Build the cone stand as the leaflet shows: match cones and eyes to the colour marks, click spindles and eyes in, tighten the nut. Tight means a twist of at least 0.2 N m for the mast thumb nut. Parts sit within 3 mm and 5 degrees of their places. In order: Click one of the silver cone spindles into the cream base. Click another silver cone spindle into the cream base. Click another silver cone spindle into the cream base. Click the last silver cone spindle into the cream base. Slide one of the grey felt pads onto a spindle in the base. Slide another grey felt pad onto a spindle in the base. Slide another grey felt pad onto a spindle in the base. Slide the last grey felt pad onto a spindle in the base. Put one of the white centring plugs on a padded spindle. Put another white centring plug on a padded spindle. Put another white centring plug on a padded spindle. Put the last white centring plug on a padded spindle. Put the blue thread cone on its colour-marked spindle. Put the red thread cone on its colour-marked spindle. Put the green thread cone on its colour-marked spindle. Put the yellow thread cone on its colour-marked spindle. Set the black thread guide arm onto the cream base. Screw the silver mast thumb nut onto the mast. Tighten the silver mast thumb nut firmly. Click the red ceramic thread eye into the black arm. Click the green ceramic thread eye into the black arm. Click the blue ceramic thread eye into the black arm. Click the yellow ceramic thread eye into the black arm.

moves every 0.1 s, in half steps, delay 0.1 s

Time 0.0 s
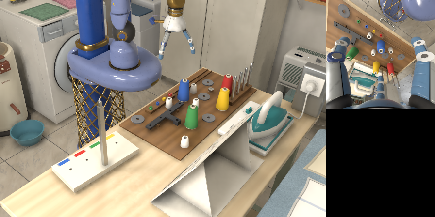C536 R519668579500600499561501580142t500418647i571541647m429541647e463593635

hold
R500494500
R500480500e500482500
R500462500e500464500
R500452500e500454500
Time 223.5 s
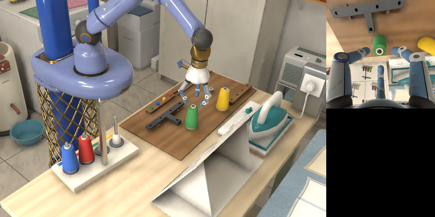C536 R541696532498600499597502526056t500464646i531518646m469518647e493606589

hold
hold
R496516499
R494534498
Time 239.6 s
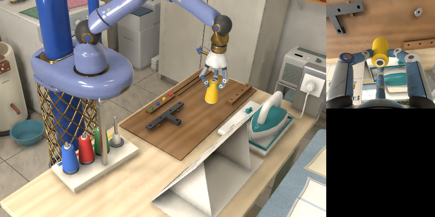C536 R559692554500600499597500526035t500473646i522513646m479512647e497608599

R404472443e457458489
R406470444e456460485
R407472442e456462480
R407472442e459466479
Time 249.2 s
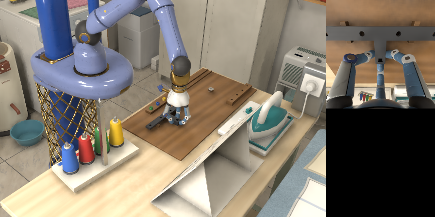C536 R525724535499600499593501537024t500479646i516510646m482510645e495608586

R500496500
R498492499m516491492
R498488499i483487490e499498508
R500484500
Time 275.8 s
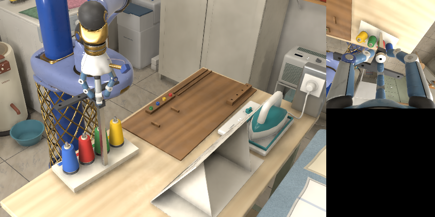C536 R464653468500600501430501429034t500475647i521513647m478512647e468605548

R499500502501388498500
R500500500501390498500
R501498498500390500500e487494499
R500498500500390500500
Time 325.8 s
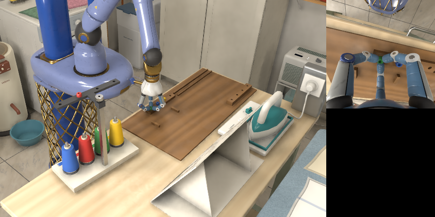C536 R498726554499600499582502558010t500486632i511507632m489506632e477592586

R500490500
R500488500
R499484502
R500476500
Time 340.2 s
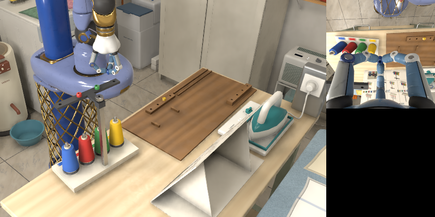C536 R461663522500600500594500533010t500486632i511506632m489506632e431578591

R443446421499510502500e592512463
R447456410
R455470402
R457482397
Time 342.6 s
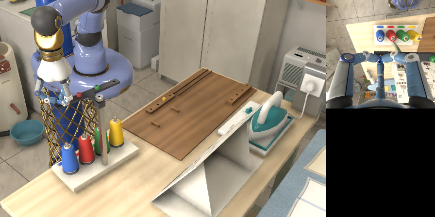C536 R433655464499600499597501526011t500486632i511506632m488506632e452604541

R502504501
hold
hold
R500504500
R500510500
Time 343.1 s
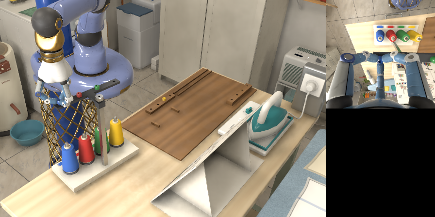C536 R433656464499600499597501526011t500486632i511506632m488506632e452604541

R500512500
R500508500
R499508502t500507495
R499506502i494494496m506494496
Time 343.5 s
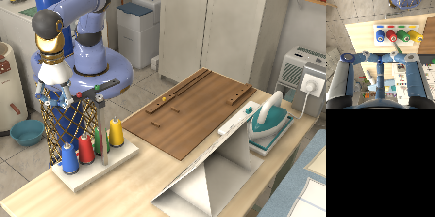C536 R433657464499600499597501526010t500486632i511505632m488506631e453604541

R502500501t500508495i493494495m507494495
R502496501
R500496500
R500496500t500507496i495495496m506495496
Rt500506496i496496497m505496497
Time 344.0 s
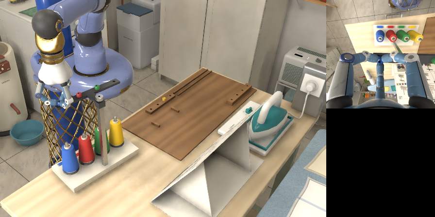C536 R433657464499600499597501526010t500486632i511505632m488506632e453604541

Rt500507496
Rt500506497m504496497
Rt500502499i498499499m502499499
Rt500499500i500500499m499500500
Rt500499500i501501500m499501500
Rt500498499i502501499m498501499
Rt500498499i502501499m498501499
Rt500494500i506503500m495503500
Rt500494500i506504500m495503501
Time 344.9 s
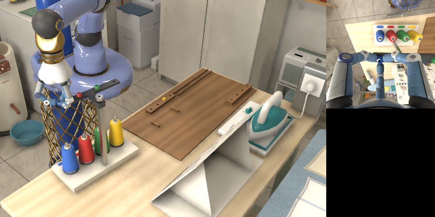C536 R433657464499600499597501526016t500483632i513507632m486507631e452604541

Rt500496501m496503501
Rt500499500i503502500
hold
Rm499501500
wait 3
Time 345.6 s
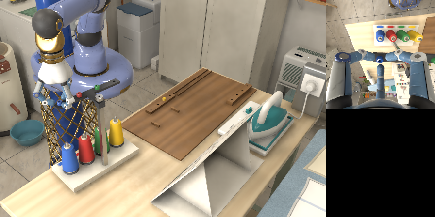C536 R433657464499600499597501526028t500478632i519511632m481511632e452604541

R504468512
R510442528
R520446559
R529470585e528444586
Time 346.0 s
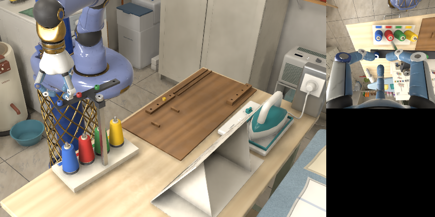C536 R435649468499600499597501526028t500478632i519511632m481511632e452601544

R535484602
R537492607
R535500606
R538506605
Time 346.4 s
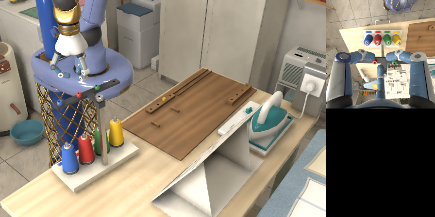C536 R442647489499600498597501526028t500478632i519511632m481511632e456589565

R543516599e448460598
R547526592
R554536586
R558546581
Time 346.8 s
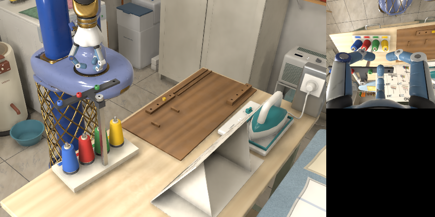C536 R450650506499600498597501526028t500478632i519511632m481511632e444579586

R559554573
R562560567
R562562566
R560560565
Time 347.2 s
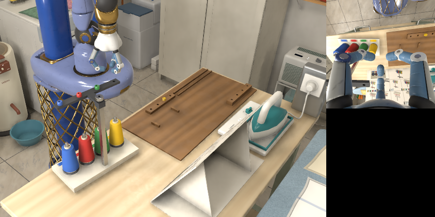C536 R464663524498600499597502526028t500478632i519511632m481511632e428578591

R563560564
R565562564
R566564563
R564562562
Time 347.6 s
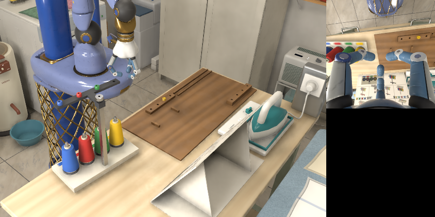C536 R477676537498600499597502526028t500478632i519511632m481511632e430578592

R564562562
R562562561
R564562562
R563562564
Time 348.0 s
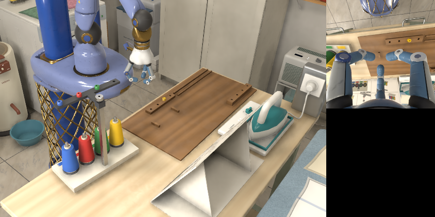C536 R490689550498600499597502526028t500478632i519511632m481511632e442578593

R565564564e578516525
R565564564e580522527
R564564562e578526526
R559564558e575530523
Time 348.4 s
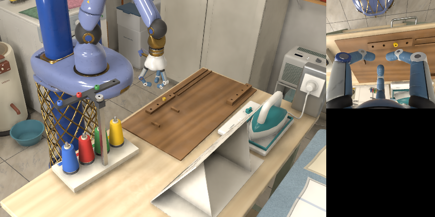C536 R504703564498600499597502526028t500478632i519511632m481511632e458582598

R545566544e569532516
R529564529
R515540512
R506514502
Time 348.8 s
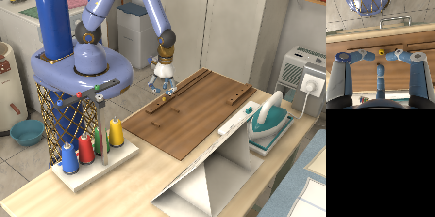C536 R512716572498600499597502526028t500478632i519511632m481511632e473588602

hold
hold
hold
R501512496
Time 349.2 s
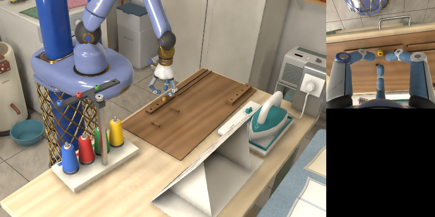C536 R513717572499600499597501526028t500478632i519511632m481511632e474589602

R504526495
R504534495
R503534497
R501528498
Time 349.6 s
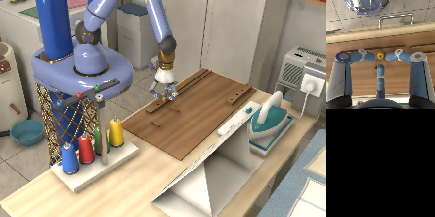C536 R513722571499600499597501526028t500478632i519511632m481511632e478591600

R501520498
R500510500
hold
hold
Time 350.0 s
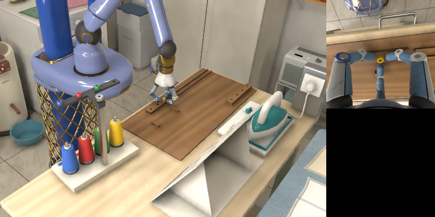C536 R513726571499600499597501526028t500478632i519511632m481511632e481594599

Rt500503500i498499500m502499500
Rt500505500i496498500m504498500
Rt500505500
Rt500504500i496498500m504498500
Rt500504500i496498500m504497500
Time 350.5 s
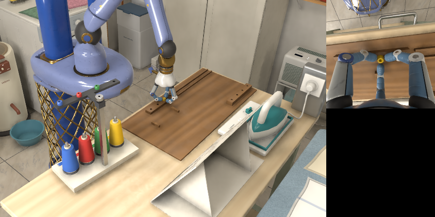C536 R513726571499600499597501526020t500483632i516509632m484509633e481594599

Ri496498500m504497500
Rt500504500i496498500m504497500
Rt500499500i501500500m504498500
Ri501500500m505498500
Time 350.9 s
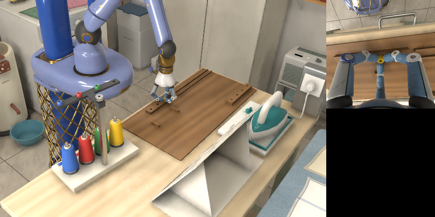C536 R513726571499600499597501526013t500486633i513508633m488506633e481594599

Rt500501499i497498499m502499499
Rt500505497i493496496m505498496
R497496501t500507496i491495494m506497494
R499492502t500506497i492496495
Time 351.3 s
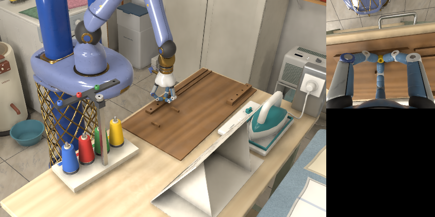C536 R513726571499600499597501526011t500486632i513507633m490505632e481594599

R500488500m506497496
R500484500
R500478500
R500476500
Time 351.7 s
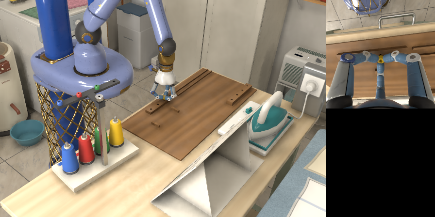C536 R513723571499600499597501526010t500486632i512508632m490505632e480592599

R500482500
hold
hold
hold
R494470489
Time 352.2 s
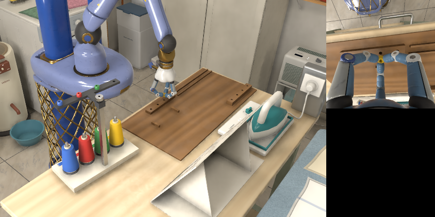C536 R513720571499600499597501526010t500486632i512508632m490505632e477591600

R486440475
R473426455t500505497i492495495
R464428438t500506496i491494494m507497495
R459430430m508496495e446476485
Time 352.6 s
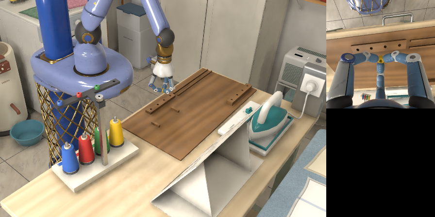C536 R510710567500600499597501526010t500486632i512508632m490505632e469586599

R457428429t500507495i490494493m509496494
R455430428
R456432427
R457432425
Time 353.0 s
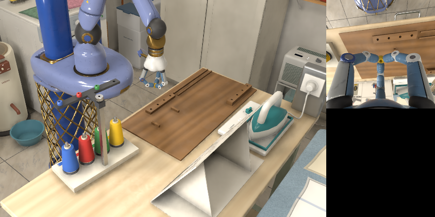C536 R502695552500600499597500526010t500487632i512508632m490506632e457581595

R457430425
R457428425
R458430427
R458432427
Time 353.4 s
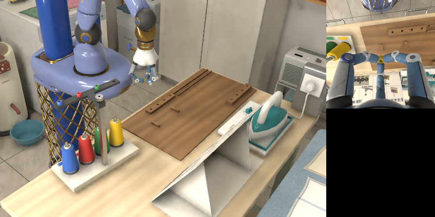C536 R492680537500600499597500526010t500487632i512508632m490506632e449579592

R458430427
R455430428
R454434430
R455434428
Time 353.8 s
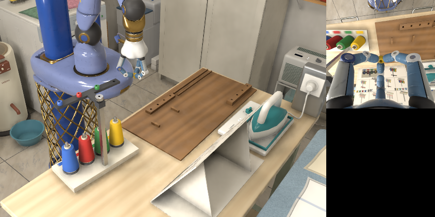C536 R483666522500600499597501526010t500487632i512508632m490506632e447579589

R457430423e537514472
R457432423
R459444425
R465488441
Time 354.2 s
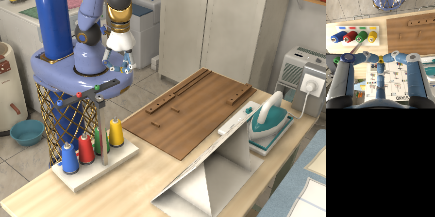C536 R474651507499600499597501526010t500487632i512508632m490506632e453582583

R476528463
R490536481t500506497i491495494m507498496
R498522493t500506496i490494493m508497495
Ri491495494m507498496
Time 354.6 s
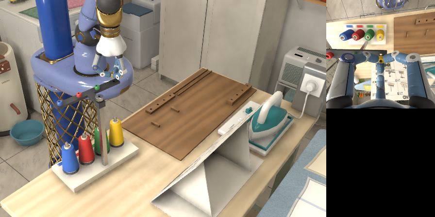C536 R468653498499600500597501526010t500487632i512508632m490506632e458585576

R502502501t500504497i492495495m506498497
hold
R500500500
hold
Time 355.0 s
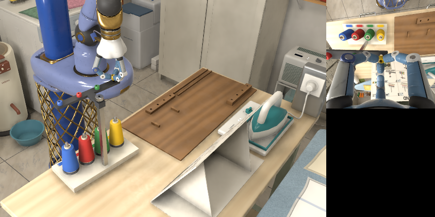C536 R469654498499600499597501526010t500487632i512508632m490506632e458585576

R501500498
R503502499
R503504499
hold
R500504500
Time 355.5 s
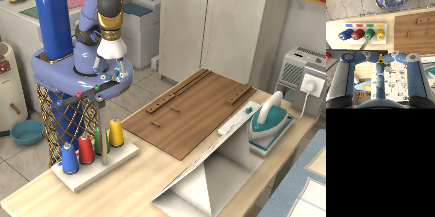C536 R469655497499600499597501526010t500487632i512508632m490506632e458585576

R500504500
R502504501
R503504499
hold
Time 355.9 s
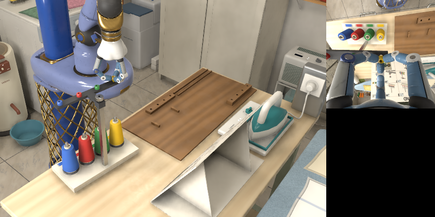C536 R469655497499600499597501526010t500487632i512508632m490506632e458585576

R500500500
hold
hold
R500504500
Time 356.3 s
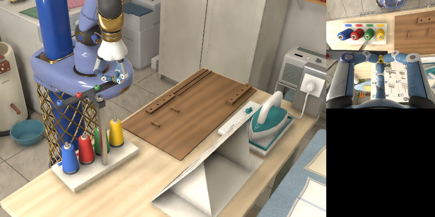C536 R469656497499600499597501526010t500487632i512508632m490506632e458585576

R500508500
R501510498
R501510498
hold
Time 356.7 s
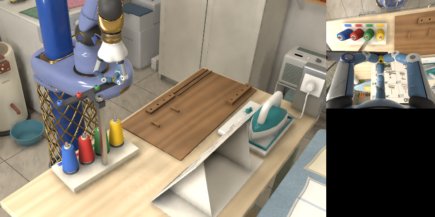C536 R469657497499600499597501526010t500487632i512508632m490506632e459585576

Rt500505497i491495493m507498496
R501498498t500506497i490495493m508498496
R501494498i489494492m509497495
R500494500
